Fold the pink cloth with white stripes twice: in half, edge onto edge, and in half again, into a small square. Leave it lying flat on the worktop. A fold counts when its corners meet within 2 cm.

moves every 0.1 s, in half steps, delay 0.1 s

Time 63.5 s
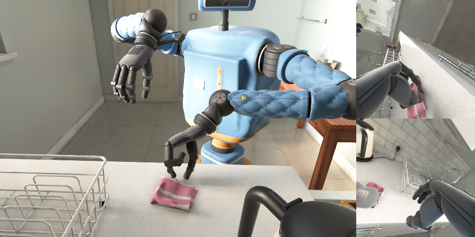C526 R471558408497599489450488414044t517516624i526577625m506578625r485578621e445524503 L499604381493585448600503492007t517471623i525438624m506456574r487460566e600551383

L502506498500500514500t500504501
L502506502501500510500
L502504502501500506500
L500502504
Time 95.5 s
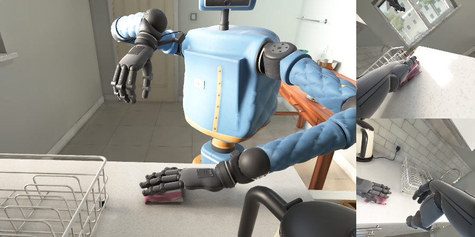C526 R471558408497599488450488414044t517516624i526577625m506578625r485578621e445524503 L499619372457590500590543500029t560397573i533357596m506347601r478356597e612562387

L500516504
L500512502
L500510502t498500501
Li500501501
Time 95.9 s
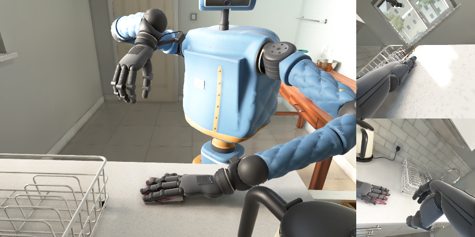C526 R471558408497599488450488414044t517516624i526577625m506578625r485578621e445524503 L498623372457590500590543500029t560397573i533356596m506347601r478355595e611565388

Lr500502502
Lt497499500i500502501
L502508504r500502502
L502504504t498500500r500502503
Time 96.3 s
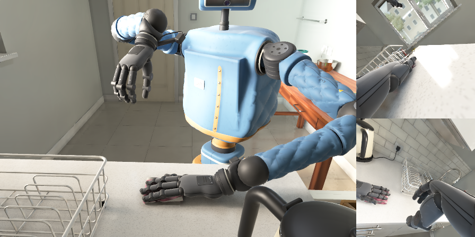C526 R471558408497599488450488414044t517516624i526577625m506578625r485578621e445524503 L498623372456590500590544500028t558397574i533357596m506347601r478355596e611566388

L503492506i500501501
L505476505500500496500i500501502
L504456503499500494500r500502502e499460490
L507438505499500492500t500499500i500499500e503452492
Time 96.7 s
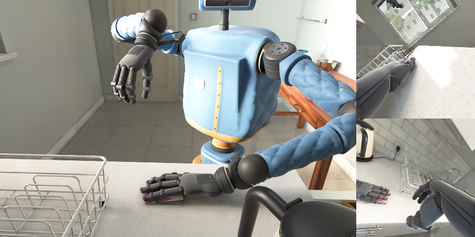C526 R471558408497599489450488414044t517516624i526577625m506578625r485578621e445524503 L499621372457590500590543500028t556397574i533358597m506347601r478356598e611563387

L511420509499500490500r500499499e507450495
L520412512500500486500t501500500r500498498
L528414517500500484500
L532422518500500484500
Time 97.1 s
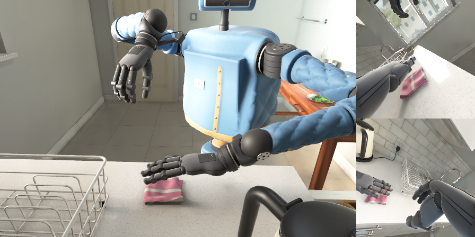C526 R471558408497599488450488414044t517516624i526577625m506578625r485578621e445524503 L502606373464593500593536500028t557396574i533357597m506347601r478356598e614552387

L536430518500500484500
L536442518500500484500
L530456516500500486500
L522470513501500490500
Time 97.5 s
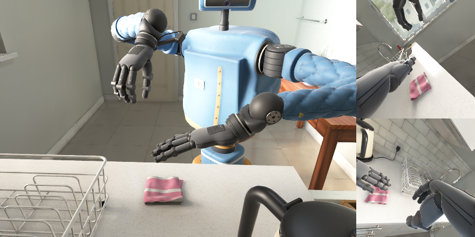C526 R471558408497599489450488414044t517516624i526577625m506578625r485578621e445524503 L510591376476597500597524500028t558397574i533357597m506347601r478356597e620547389

L511484509
hold
hold
hold
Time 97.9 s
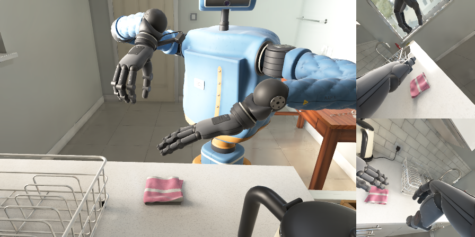C526 R471558408497599489450488414044t517516624i526577625m506578625r485578621e445524503 L513588378480598500598520501028t558397574i533357597m506347601r478356597e622546389

hold
hold
hold
hold
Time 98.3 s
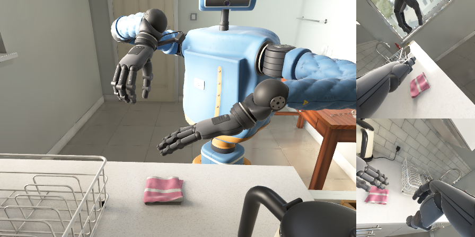C526 R471558408497599489450488414044t517516624i526577625m506578625r485578621e445524503 L513588378480598500598520501028t558397574i533357597m506347601r478356597e622546389

hold
hold
hold
hold
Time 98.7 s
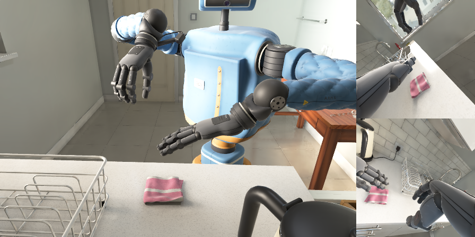C526 R471558408497599488450488414044t517516624i526577625m506578625r485578621e445524503 L513588378480598500598520501028t558397574i533357597m506347601r478356597e622546389

done
